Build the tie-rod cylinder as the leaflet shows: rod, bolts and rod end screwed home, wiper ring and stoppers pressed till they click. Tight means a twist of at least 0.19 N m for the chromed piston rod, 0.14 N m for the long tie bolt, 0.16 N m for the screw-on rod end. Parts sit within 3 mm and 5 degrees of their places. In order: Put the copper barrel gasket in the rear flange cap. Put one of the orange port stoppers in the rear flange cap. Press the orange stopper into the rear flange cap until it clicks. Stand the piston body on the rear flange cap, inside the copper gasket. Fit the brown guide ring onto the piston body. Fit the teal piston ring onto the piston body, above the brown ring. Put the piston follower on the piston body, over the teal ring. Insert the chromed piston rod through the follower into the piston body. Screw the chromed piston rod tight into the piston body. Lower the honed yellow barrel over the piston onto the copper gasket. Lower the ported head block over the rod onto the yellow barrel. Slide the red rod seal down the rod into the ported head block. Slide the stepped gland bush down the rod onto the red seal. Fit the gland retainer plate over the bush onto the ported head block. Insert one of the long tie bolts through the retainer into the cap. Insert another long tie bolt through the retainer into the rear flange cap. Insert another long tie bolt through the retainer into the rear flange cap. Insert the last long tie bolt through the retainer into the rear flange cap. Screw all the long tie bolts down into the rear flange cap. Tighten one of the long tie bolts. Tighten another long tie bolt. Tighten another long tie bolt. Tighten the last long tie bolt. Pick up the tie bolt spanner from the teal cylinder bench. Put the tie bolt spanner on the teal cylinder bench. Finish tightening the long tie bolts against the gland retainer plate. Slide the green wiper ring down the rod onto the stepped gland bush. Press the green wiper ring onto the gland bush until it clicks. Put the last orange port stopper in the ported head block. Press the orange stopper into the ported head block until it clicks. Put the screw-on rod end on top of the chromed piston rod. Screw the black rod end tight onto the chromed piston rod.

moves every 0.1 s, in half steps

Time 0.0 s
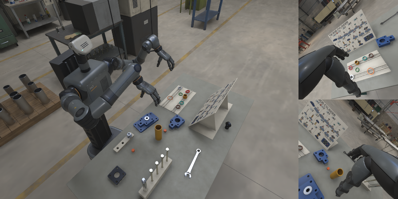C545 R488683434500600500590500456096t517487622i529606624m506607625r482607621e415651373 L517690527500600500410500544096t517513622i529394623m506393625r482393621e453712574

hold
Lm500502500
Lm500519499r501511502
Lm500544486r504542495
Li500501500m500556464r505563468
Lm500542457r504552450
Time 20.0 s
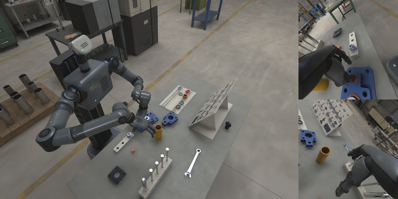C545 R476708391500600500599500489096t517487622i529606623m506607625r482607621e373664353 L463751437496600505534497594020t517479623i526429625m506456575r487460566e457731538

Lt499500501
hold
hold
L500482500t499502500i500498500
L495460495498502500500t499503500
L476454472494508499500t500502500
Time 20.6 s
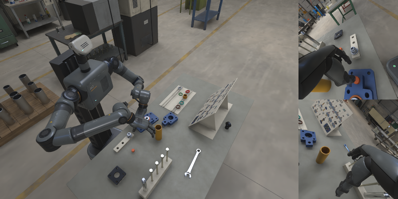C545 R477708391500600500599500489096t517487622i529606623m506607625r482607621e373664353 L463745435496600504535498593022t516480624i526428625m506456575r487460566e459730537

L455466448492512500500
L442488432492514500500
R500500498 L441504426491512498500
L451508438491510498500e488508449
L463508456494506499500
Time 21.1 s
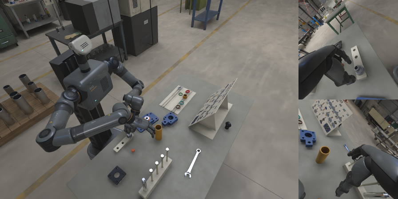C545 R477708391500600500599500489096t517487622i529606623m506607625r482607621e373664353 L449744418497600498546503589023t516481624i526427625m506456575r487460566e460731522

L479504478
L493500493498502500500
hold
hold
L497518505
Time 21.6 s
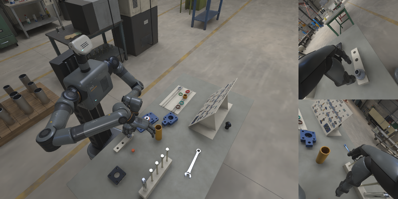C545 R477708391500600500599500489096t517487622i529606623m506607625r482607621e373664353 L447744416497600496547505588023t516481624i526427625m506456575r487460566e459731520

L495532507
L497532505
L498526502
L498524500
L500522500
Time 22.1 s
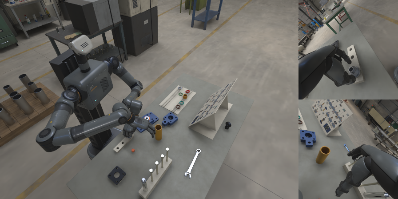C545 R477708391500600500599500489096t517487622i529606623m506607625r482607621e373664353 L446752417497600497547505588023t516481624i526427625m506456575r487460566e457733523

L500516500
L500510500
L500506500
hold
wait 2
Lt500493500i499505500
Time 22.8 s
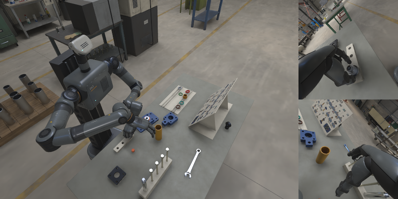C545 R477708391500600500599500489096t517487622i529606623m506607625r482607621e373664353 L446754417497600496547505588023t516481624i526427625m506456575r487460566e456734523

L500502500
L500504500t500493500i499505500
Lt500494500i499505500
L498504500t501500500i499505500
Lt501498499i500501499
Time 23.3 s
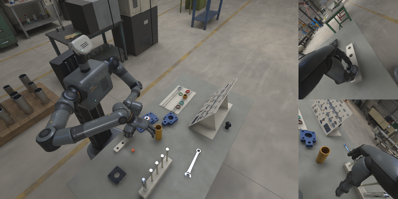C545 R477708391500600500599500489096t517487622i529606623m506607625r482607621e373664353 L446755417497600496547505588013t516474624i525434625m506456575r487460566e456734524

Lt501488497i499509497m500500499r500500499
Lt502478494i498517494m500500497r500500497
L500500500t502480494
Lm500500497r500500497
L500496500t505482495i499518494m500500497r500500497
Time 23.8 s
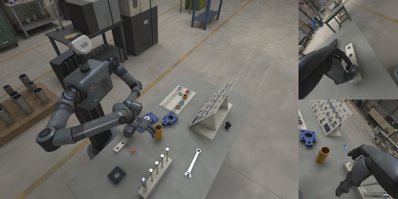C545 R477708391500600500599500489096t517487622i529606623m506607625r482607621e373664353 L446756417497600496547504588009t514471623i525435625m506456572r487460563e456734524

L500476500t505482495m500500497
L502452502t505481494i498519493m500500497r500500497
L510432510500498500500t505478493i498521492m500500497r500500497
L521426522500496500500t505477492i498523491m500500497
L541448543500494500500t506475491i498524490m500500497r500499498
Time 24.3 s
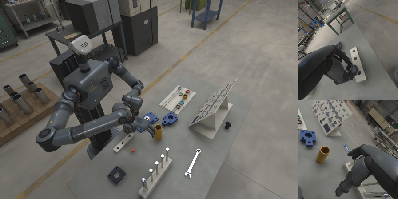C545 R477708391500600500599500489096t517487622i529606623m506607625r482607621e373664353 L449743419497600496545505589009t514471623i525435625m506456567r487460559e459731523

L557474562500494502500m500500497r500499498e504498550
L565490571498496502500
L567494571500496500500i498525490m500499498r500499499
L567494571500494500500
L565494571500494502500
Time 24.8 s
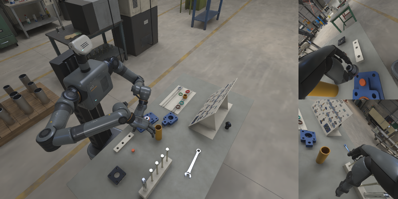C545 R477708391500600500599500489096t517487622i529606623m506607625r482607621e373664353 L465739438497600495540506591009t514470623i525435625m506455563r487458557e459730539

L564496569500496502500
L562500565500496500500e490492543
L544516547500496500500
L523528524500496500500
L508520509
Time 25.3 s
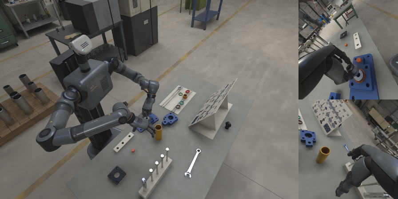C545 R477708391500600500599500489096t517487622i529606623m506607625r482607621e373664353 L478740452496600494537507593009t514470623i525435624m506455563r487458557e456729550

Lt508476492
L500500500502500500500
hold
Lt506475491i498524490
L498508500t501486494i499511495r500499500
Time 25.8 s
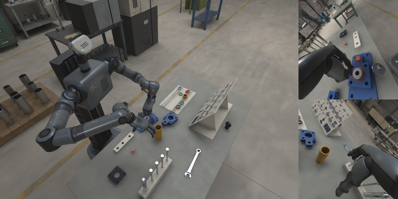C545 R477708391500600500599500489096t517487622i529606623m506607625r482607621e373664353 L479742452496600495536506593000t519459620i524449620m506455563r487458557e456728550

L500514500t498508504i501490505m500501512r500502510
L500496500t499506504i501493505
L500488500t499503503i500495504m500501510
Lt500497501i500502501m500500503
Lt500494500i499506500
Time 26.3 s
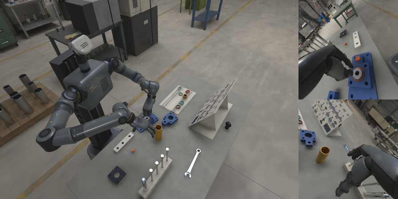C545 R477708391500600500599500489096t517487622i529606623m506607625r482607621e373664353 L479742452496600495536506593000t517463624i524442625m506456575r487460566e456728550

Li499506500
Lt501495498i500505498
Lt502485494i499515493m500500498r500500498
Lt503477490i498523488m500500497r500500497
Lt504474489i498525487m500500497r500500497
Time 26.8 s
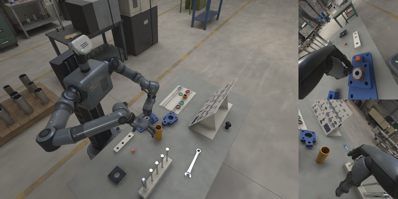C545 R477708391500600500599500489096t517487622i529606623m506607625r482607621e373664353 L479742452496600495536506593000t516457623i524448624m506456574r487460566e456728550

Lt505476489m500500497r500500497
Lm500500497r500500497
Lt507481491m500500497r500500497
Li499516490m500500497r500500497e513482514
Lm500500497r500500497e533456532
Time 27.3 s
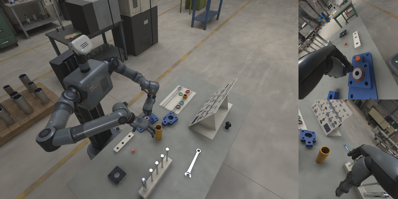C545 R477708391500600500599500489096t517487622i529606623m506607625r482607621e373664353 L479742452496600495536506593000t512450620i523457621m506455570r487460560e457727551

L500498500i499515491m500500497e543438541
Lm500500497r500499498e542432537
Lm500500497e539428533
Lm500500497r500499499e534428528
Lm500500497r500499499e531428523
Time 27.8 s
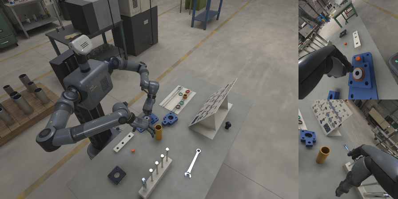C545 R477708391500600500599500489096t517487622i529606623m506607625r482607621e373664353 L478742452496600495536506593000t512449620i523458621m506454568r487459558e468709561

L502498500r500499499e530428517
Lr500499499e527430511
Le522432508
R500484502499502496500 L497500507500500502500t506489495i499509495m500501499r500500501e512448510
R499460506498508490500 L493500516502498508500t504508501i501491502m500501501r500501505
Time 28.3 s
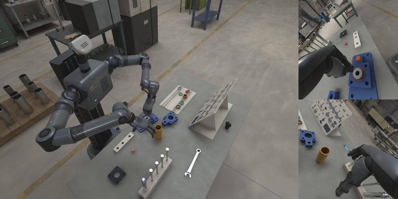C545 R477707391501600500599499489096t517487622i529606623m506607625r482607621e373663353 L478742453496600495536506593000t512449620i523458621m506453566r486457557e474691564

R500434510495512483500 L487502529505494515500t500528504i502477504m500502505r500503507
R502412512491514477500 L482504544509492523500t502529504i503472504m500504507r500501506
R501404514491518475500 L476506554511490526500t501529503i503471504m500502507r500500506
R501400516493518475500 L470506557514490530500t504516501i501484501r500500504
R503400514493518473500 L464504558515490534500
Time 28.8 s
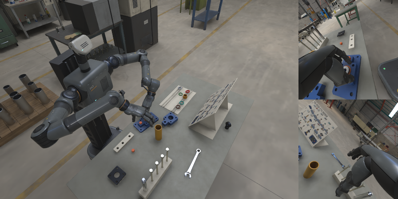C545 R478684394521597492594477475096t517487622i529606623m506607625r482607621e371656354 L472743465475597502528505596022t514480624i526426625m506457574r487459566e470687571

R502402512491518473500 L460504555517490533500t503503500
R503404514491516475500 L457504551518490531500
R503404516491516475500 L455506550518490531500
R503418514494516479500 L450508546518490531500
R502438510495512483500 L447512543518490531500
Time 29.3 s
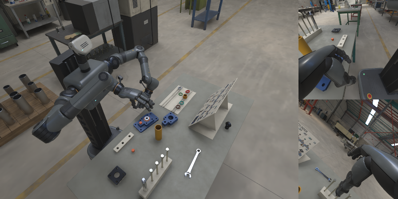C545 R479660397540590482582456464096t517487622i529606623m506607625r482607621e376649356 L460744478449585512518498598026t517483624i526424625m506457575r487460567e464682578

R501462506496506489500 L444520537520490531500e488492512
L441528532522488530500e492494510
L441542530521486526500
L437558531521484522500
L437574533517482515500
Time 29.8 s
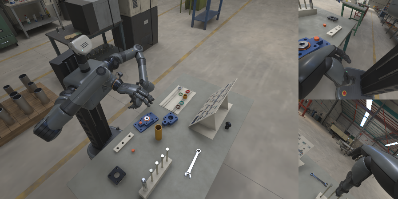C545 R479653398545586478578450462096t517487622i529606623m506607625r482607621e377648357 L441753488425563518508481598026t517483624i526424625m506457575r487460567e460682581

L445584533516482507500
L454590535512484498500
L462592536506486491500
L467592541503490483500
L474592546500494478500
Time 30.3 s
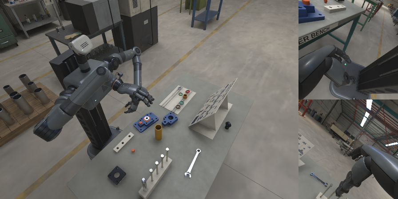C545 R479653398545586478578450462096t517487622i529606623m506607625r482607621e377648357 L429778497424563513493472596026t517483624i526424625m506457575r487460567e454688585

L477590549495498473500
L480586553492502467500
L484576552489508465500
L487564547489510465500
L488554543487512466500
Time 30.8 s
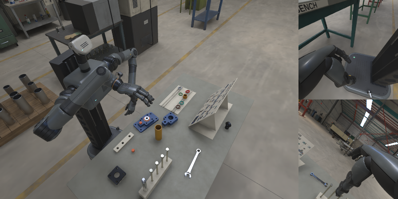C545 R479653398545586478578450462096t517487622i529606623m506607625r482607621e377648357 L425801511445583510490482598026t517483624i526424625m506457575r487460567e445691589

L489546539484516469500
L490538534484518470500
L492530530484518472500
L489524527482520473500
L488520525482522473500
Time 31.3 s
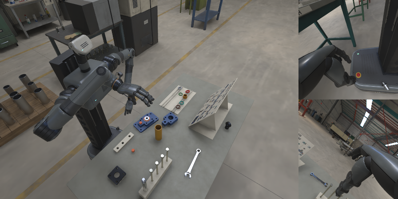C545 R479653398545586478578450462096t517487622i529606623m506607625r482607621e377648357 L423811519472596502503499600026t517483624i526424625m506457575r487460567e440691592

L486516521481522475500
L485512517481522477500
L487508515482522479500
L482506514480522479500e515500493
L482502512478524480500e507506495
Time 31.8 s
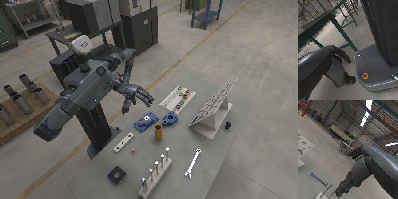C545 R479653398545586478578450462096t517487622i529606623m506607625r482607621e377648357 L419814523493599488526513596026t517483624i526424625m506457575r487460567e444691590

L478500510478524482500e502506498
R500498500 L477500509479524484500e504506497
L475498509479524484500e505508495
L475496509478524482500
L475494509479524484500
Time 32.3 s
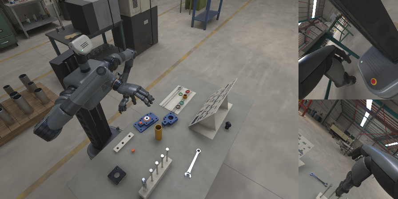C545 R479653398545586478578450462096t517487622i529606623m506607625r482607621e377648357 L414813525505595468550525583026t517483624i526424625m506457575r487460567e444692589

L471492510477524486500
L471492510477524486500
L472492512477524486500
L470492512475526487500
L470490514475526487500
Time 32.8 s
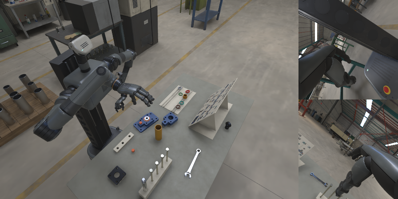C545 R479653398545586478578450462096t517487622i529606623m506607625r482607621e377648357 L406811527508584447571533562026t517483624i526424625m506457575r487460567e444695589

L470490516475524488500
L469492518475524488500
L469492520475526488500
L470492524475526488500
L472492526475526488500
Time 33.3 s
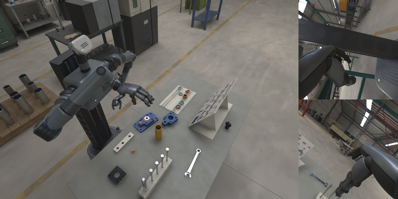C545 R479653398545586478578450462096t517487622i529606623m506607625r482607621e377648357 L397808532503569427587534535026t517483624i526424625m506457575r487460567e443698588

L473494530477526488500
L476496533477524488500
L477498539475526488500
L481502547475526488500
L486504552480524490500
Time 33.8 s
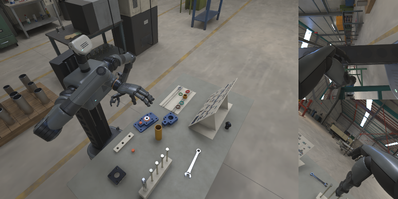C545 R479653398545586478578450462096t517487622i529606623m506607625r482607621e377648357 L390806541491551414596528506026t517483624i526424625m506457575r487460567e442701587

L491506549482520489500
L496506542486516491500e503510493
L500504533493510493500
L502504520497506496500
hold
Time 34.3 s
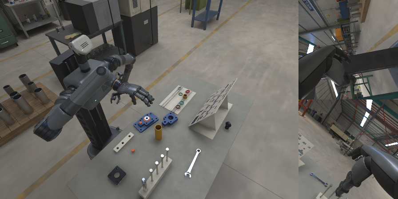C545 R479653398545586478578450462096t517487622i529606623m506607625r482607621e377648357 L389807551483542411597520491026t517483624i526424625m506457575r487460567e442703586

hold
hold
R500502500 L500502500
R500508500e498504502 L500508500e500508500
R500518500e498514502 L500516500e500516500
R500524500e500524500 L500524500e500524502
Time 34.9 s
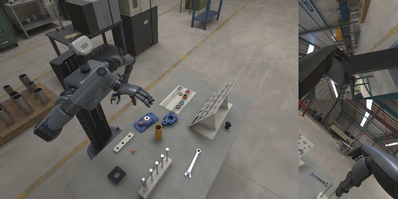C545 R479655398545586478578450462096t517487622i529606623m506607625r482607621e377649357 L388809551483542411597520491026t517483624i526424625m506457575r487460567e442706586

R500532500e502532500 L500532500e500532500
R500540500e500536500 L500540500e500540498
R500546500e500540500 L500546500e498546498
R500548500e500542500 L500550500e498548498
R500544500e500542500 L500544500e500544500
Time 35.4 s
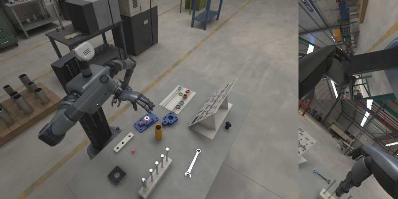C545 R480667398545586478578450462096t517487622i529606623m506607625r482607621e377660357 L388821552483542411597520491026t517483624i526424625m506457575r487460567e441717586

R500542498e500542500 L500540500e500542500
R500540498e500540500 L500540500500500498500e500540500
R498536500e502538500 L500538500e500538500
R498534502e502536502 L500536500e500536500
R500536500e502536502 L500534500e500536502
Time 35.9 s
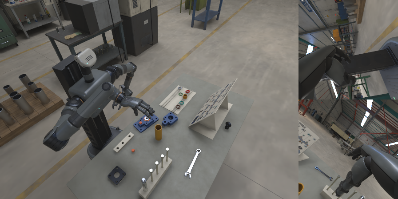C545 R479677398545586478578450462096t517487622i529606623m506607625r482607621e377671357 L389831552483542411598520491026t517483624i526424625m506457575r487460567e441728586

R500540500e500538500 L500538500e500540500
R500536500e500536500 L500536500e500538500
R500536500e500536502 L500536500e500536500
R500536500e500538502 L500536500e500538502
R500540500e500542500 L500540500e500542500
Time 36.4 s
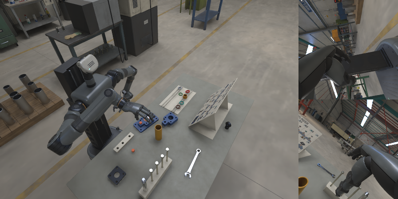C545 R479688398545586478578450462096t517487622i529606623m506607625r482607621e376681357 L388842552483542411598520491026t517483624i526424625m506457575r487460567e441738586

R500540498e502540500 L500540500e500542500
R500540500e500538500 L500538500e500540500
R500540500e500538500 L500542500e500542500
R500540500e500540500 L500540500e500542500
R500538500e502540500 L500538500e500538500
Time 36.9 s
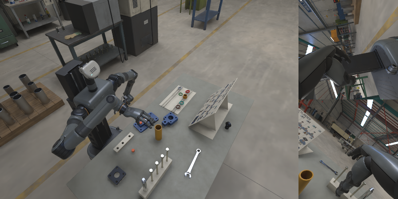C545 R479699398545586478578450462096t517487622i529606623m506607625r482607621e376692357 L389853552483542411598520491026t517483624i526424625m506457575r487460567e441749586

R500536500e502536500 L500536500e500538500
R498536500e500536500 L500536500e500538500
R498534500e500536500 L500534500e500536502
R500536500e500536502 L500536500e500538500
R500540500e500536500 L500538500e500540500
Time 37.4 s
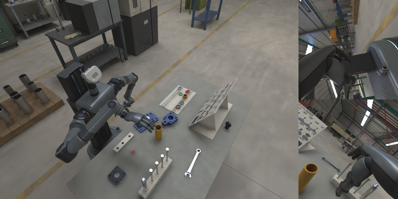C545 R479709398545586478578450462096t517487622i529606623m506607625r482607621e376702357 L389863552483542411598520491026t517483624i526424625m506457575r487460567e441759586

R500540500e500538500 L500538500e500540500
R500536498e502538500 L500536500e500538500
R500532498e502536500 L500534500e500536500
R500534500e502534502 L500534500e498536500
R500536500e502534502 L500534500e500536502
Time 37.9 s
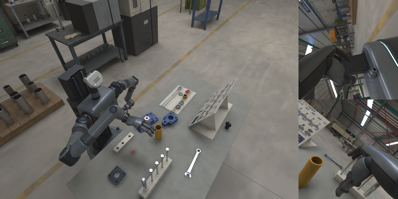C545 R479719398545586478578450462096t517487622i529606623m506607625r482607621e376712357 L389873552483542411598520491026t517483624i526424625m506457575r487460567e441769586

R500538500e500536502 L500538500e500538500
R500536500e500536502 L500536500e500538500
R500530500e502534502 L498530500e502532502
R500520500e504530501 L500522500e503524504
R500512500e502520502 L500514500e503516504
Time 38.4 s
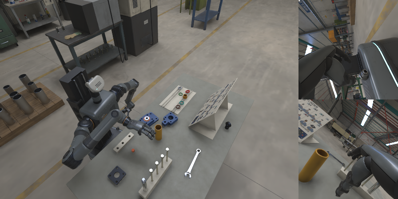C545 R479728398545586478578450462096t517487622i529606623m506607625r482607621e377722357 L389881551483542411598520491026t517483624i526424625m506457575r487460567e441778586

R500506500 Le500506502
hold
hold
hold
hold
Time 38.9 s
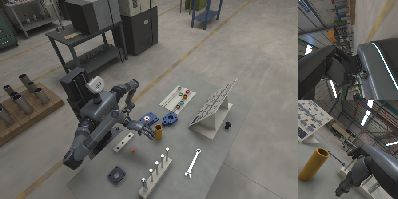C545 R480728398545586478578450462096t517487622i529606623m506607625r482607621e377722357 L388882552483542411598520491026t517483624i526424625m506457575r487460567e442778587

L496508489498494500500
L490516478496488501500
L484524469496484501500
L481528463496482501500
L481526463494482501500
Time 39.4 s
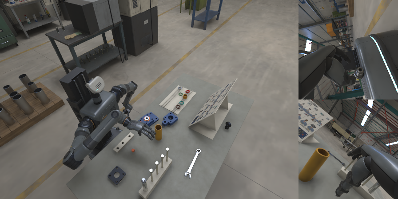C545 R479728398545586478578450462096t517487622i529606623m506607625r482607621e377722357 L386887545493539408598520501026t517483624i526424625m506457575r487460567e436785585

L483522467496484501500
L490520471498490500500
L497518474
L499514474
L499512476
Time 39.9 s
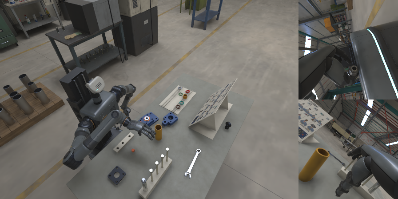C545 R480728398545586478578450462096t517487622i529606623m506607625r482607621e377722357 L384892536500537407597521508026t517483624i526424625m506457575r487460567e432791583

L500510482
L502508489
L501504494
hold
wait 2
Lt500494500i500506500
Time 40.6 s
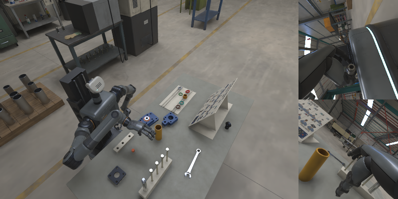C545 R479728398545586478578450462096t517487622i529606623m506607625r482607621e377722357 L384893534500537407597521508026t517483624i526424625m506457575r487460567e432793582

hold
Li500506500
Lt500496500i500506500
Lt500496500i500506500
Lt500496500i500506500
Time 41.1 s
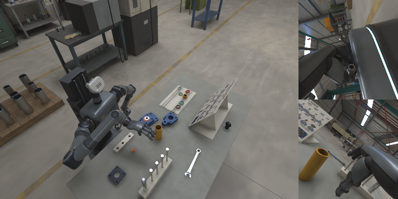C545 R479728398545586478578450462096t517487622i529606623m506607625r482607621e377722357 L384893534500537407597521508015t517476624i525433625m506457575r487460567e432793582

Lt500496500i500506500
Lt500498500i500504499
Lt500492498i499509497m500500498r500500498
Lt501487497i499514495m500500497r500500497
Lt502485496i499514495
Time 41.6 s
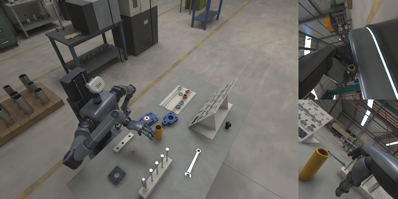C545 R479728398545586478578450462096t517487622i529606623m506607625r482607621e377722357 L384893534500537407597521508011t516475624i525436625m506456573r487460565e432793582

Lt502484496i499515495m500500497r500500497
Lm500500497r500500497
Lm500500497r500500497
Lt503485496m500500497r500500497
hold
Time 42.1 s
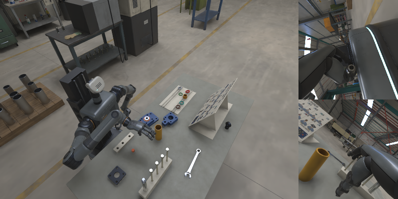C545 R479728398545586478578450462096t517487622i529606623m506607625r482607621e377722357 L384893534500537407597521508011t516474623i525437625m506456569r487460561e432793582

Lm500500497r500499497
hold
Lm500500497r500499498
R500498500
R500494500 L500494500
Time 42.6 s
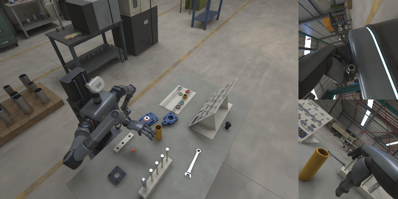C545 R480728398545586478578450462096t517487622i529606623m506607625r482607621e377722357 L384893534500537407597521508011t516474623i525437625m506456565r487459558e432793582

R498488500e500486500 L500488500m500499499r500499499e504488499
R498480500e500478500 L500480500e502480498
R500474500e502472500 L498474500e500474498
R500470500e502468500 L498468500e500468500
R500464500e500462500 L500462500e500462500
